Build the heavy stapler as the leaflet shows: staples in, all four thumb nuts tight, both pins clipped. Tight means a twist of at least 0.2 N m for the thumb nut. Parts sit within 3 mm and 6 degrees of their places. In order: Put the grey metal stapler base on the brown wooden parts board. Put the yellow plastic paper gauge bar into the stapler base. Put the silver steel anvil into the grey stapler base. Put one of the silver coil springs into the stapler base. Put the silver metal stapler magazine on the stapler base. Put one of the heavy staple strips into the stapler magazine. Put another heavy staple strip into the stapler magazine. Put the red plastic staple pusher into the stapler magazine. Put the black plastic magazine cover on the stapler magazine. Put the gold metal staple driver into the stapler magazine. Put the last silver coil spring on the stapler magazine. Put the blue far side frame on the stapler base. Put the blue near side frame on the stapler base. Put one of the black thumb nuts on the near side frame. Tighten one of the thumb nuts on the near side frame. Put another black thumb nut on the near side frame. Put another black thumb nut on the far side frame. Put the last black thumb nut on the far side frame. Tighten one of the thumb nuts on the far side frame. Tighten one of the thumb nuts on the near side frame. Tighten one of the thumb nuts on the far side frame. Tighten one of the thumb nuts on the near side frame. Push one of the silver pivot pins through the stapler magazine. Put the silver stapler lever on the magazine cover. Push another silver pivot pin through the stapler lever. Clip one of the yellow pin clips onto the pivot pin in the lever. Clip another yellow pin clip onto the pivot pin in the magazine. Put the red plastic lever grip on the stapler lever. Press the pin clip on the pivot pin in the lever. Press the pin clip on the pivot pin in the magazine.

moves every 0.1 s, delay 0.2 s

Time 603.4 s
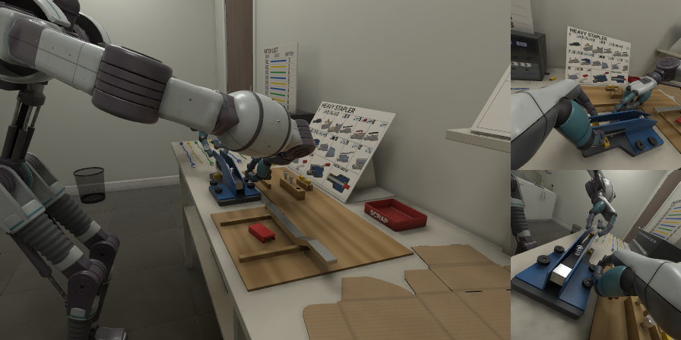C517 R508589498483597516466479591000t544596617i536636650m507550580e449504401 L470568537521571433405500470017t521468653i523416654m509445593e393516673

R505500495i503499500
R504501494i504500500
R503501493i504499500
R502500493
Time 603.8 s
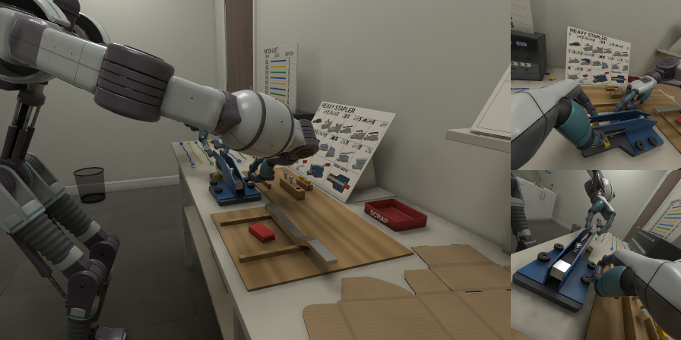C517 R510589496483597516466479592000t544596617i538635650m507550580e450504402 L470568537521571433405500470017t521468653i523416654m509445593e393516673

R501500493i503498500
R501500493
R500500492
R498501492i502498501
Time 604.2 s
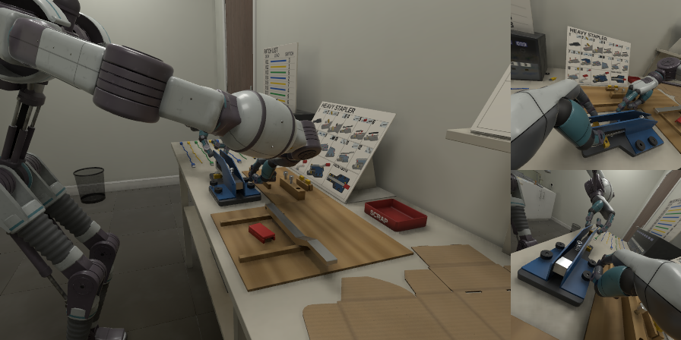C517 R511589494483597516466479592000t544596617i540635649m507550580e450504401 L470568537521571433405500470017t521468653i523416654m509445593e393516673

R496501492i502500501
R494500493i502498501
R492500494i503500500
R491500495i503501499
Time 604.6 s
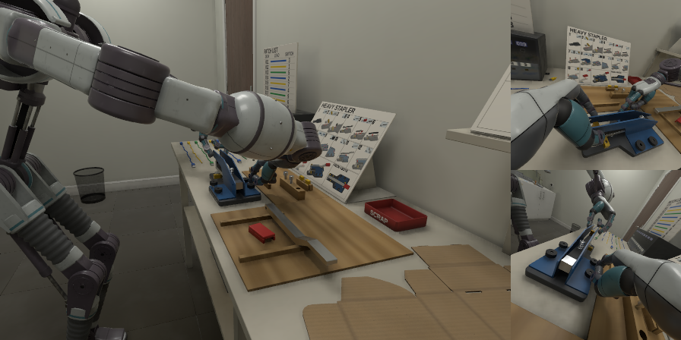C517 R511589490483597516467479592000t544596617i539634650m507550580e448504399 L470568537521571433405500470017t521468653i523416654m509445593e393516673

R492500497i500503499e497496494
R492500500i498503499
R492500502
R492500504
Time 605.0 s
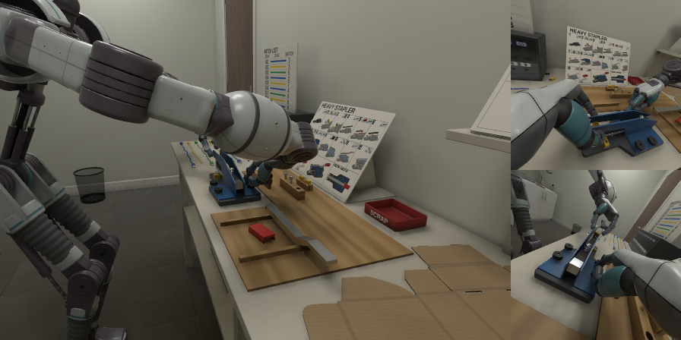C517 R507589489483597516466479592000t544596617i541633650m507550580e446503397 L470568537521571433405500470017t521468653i523416654m509445593e393516673

R491500506i501505498
R492500507i502507498
R494501508
R496500509i500510497
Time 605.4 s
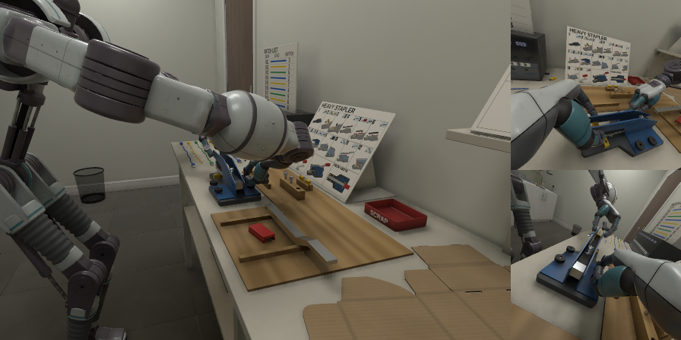C517 R504589489483597516466478591000t544596617i540630652m507550580e445503395 L470568537521571433405500470017t521468653i523416654m509445593e393516673

R498499509i499509497
R499499509i498508497
R500499510i497508496
R501499510i496508496
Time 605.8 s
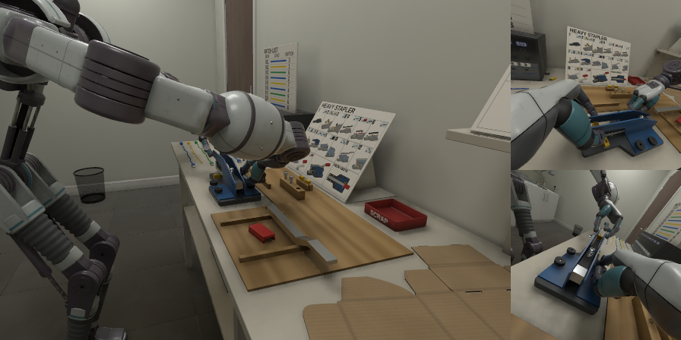C517 R503589492483597516465479591000t544596617i543635650m507550580e445503395 L470568537521571433405500470017t521468653i523416654m509445593e393516673

R503499509i495506497
R504500508i495501499
R505500507i497500500e505498506
R505501506i500495502
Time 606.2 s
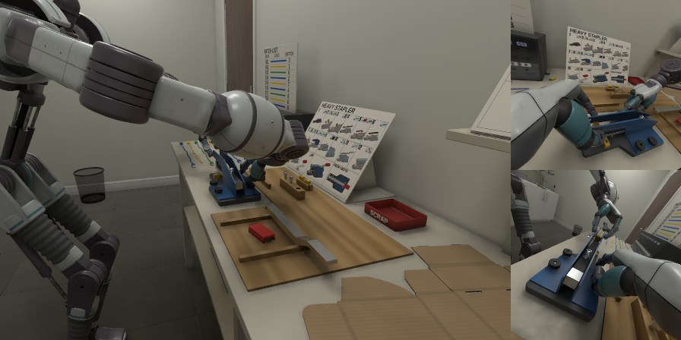C517 R503589495483597516465479591000t544596617i540643646m507550580e446504397 L470568538521571433405500470017t521468653i523416654m509445593e393516673

R506500505i501494503
R506501504i502497502
R507500502i501496502
R507501500i501495502
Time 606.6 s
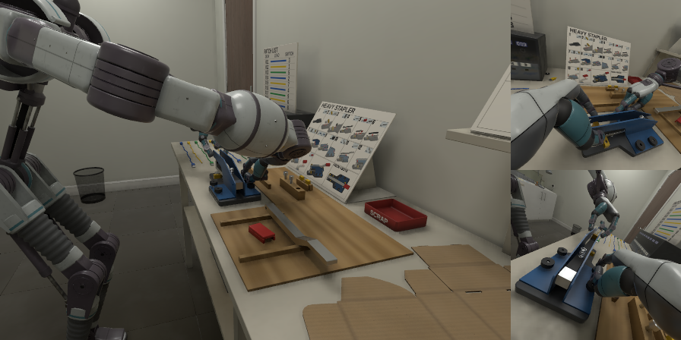C517 R505589498483597516465479591000t544596617i539640648m507550580e448503399 L470568537521571433405500470017t521468653i523416654m509445593e393516673

R507501499
R507500497i500495502
R508500496i499495502
R509500497i499494502
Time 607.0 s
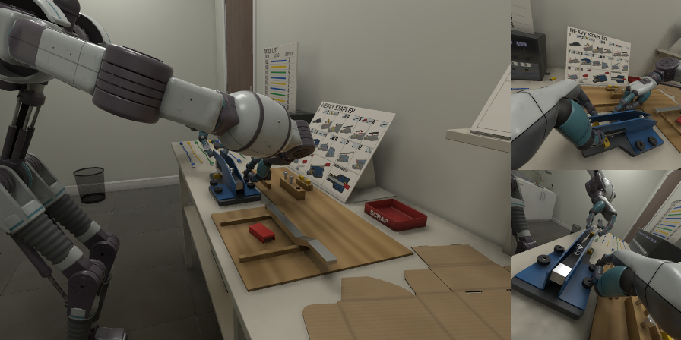C517 R508589498483597516466479591000t544596617i541638649m507550580e449504401 L470568537521571433405500470017t521468653i523416654m509445593e393516673

R510500497
R510500496
R507500497i500501500
Ri500503499
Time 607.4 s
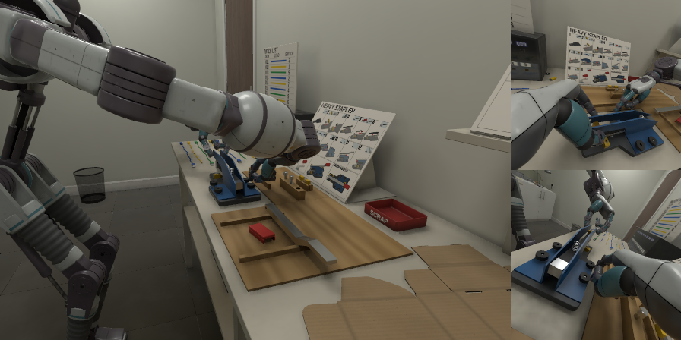C517 R511589496483597516466479592000t544596617i540633651m507550580e450505403 L470568537521571433405500470017t521468653i523416654m509445593e393516673

R501499500
hold
hold
hold
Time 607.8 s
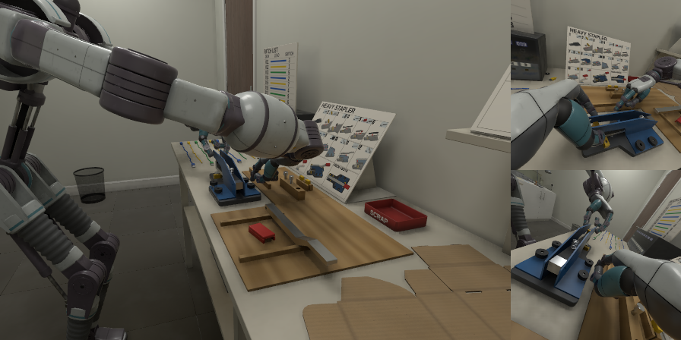C517 R513589496483597516466479591000t544596617i540635650m507550580e451505404 L470568537521571433405500470017t521468653i523416654m509445593e393516673

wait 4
R498500496e499496497
R496500492
R495500490
R495501492
R496500492
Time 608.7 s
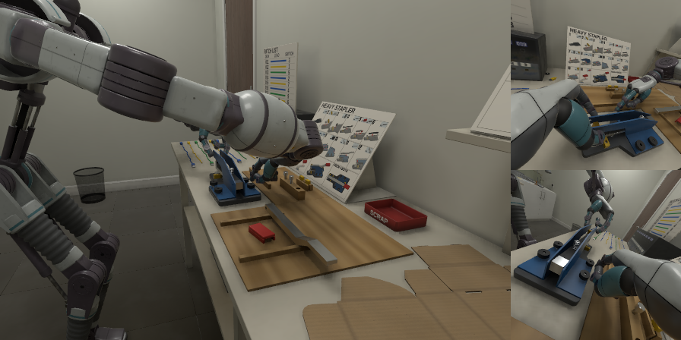C517 R512589494483597516466479592000t544596617i540636650m507550580e450504402 L470568537521571433405500470017t521468653i523416654m509445593e393516673

R496500492i502500500
R495500492
R494501493i504500500
R492501494
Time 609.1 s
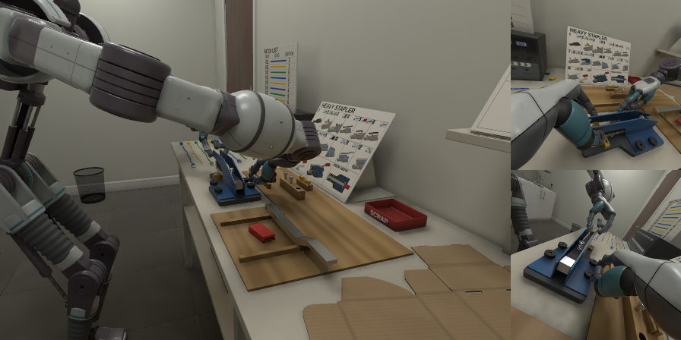C517 R511589491483597516467479592000t544596617i537636649m507550580e448504400 L470569537521571433405500470017t521468653i523416654m509445593e393516673

R490501495i505500500
R490500498i505502499
R491500501
R491500503i503504499
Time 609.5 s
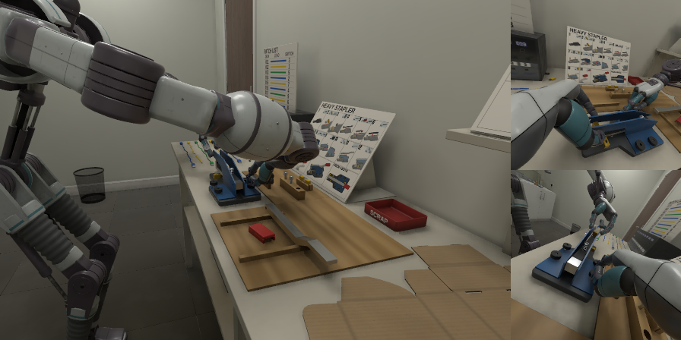C517 R508589489483597516467479592000t544596617i540634650m507550580e446504397 L470569537521571433405500470017t521468653i523416654m509445593e393516673

R491500504i502505498
R492500506i501507498e500496499
R495500507
R497500508i499506498
